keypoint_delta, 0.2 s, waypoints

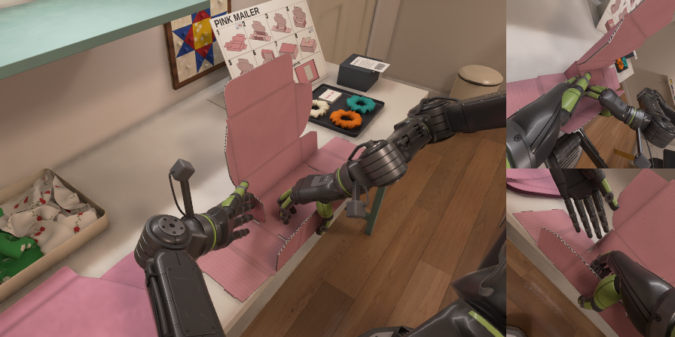R 109 581 518, -6 100 2, -92 -6 40, 57, tips 15 12 125, 20 84 125, 4 85 125, -12 78 122, -28 80 109. L 41 477 453, 97 15 19, 24 -53 -81, 30, tips 55 -104 75, 26 -144 97, 5 -153 102, -18 -145 97, -40 -123 85. Base. Camera 596, 0 64 77, 100 0 0

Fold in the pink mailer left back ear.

R500509502501497499510502496t500501500i500497500m500499501r500501500l500500500 L512498508497509512495504504t500500499i500501501m499500500r500500500l500500500 B500500500
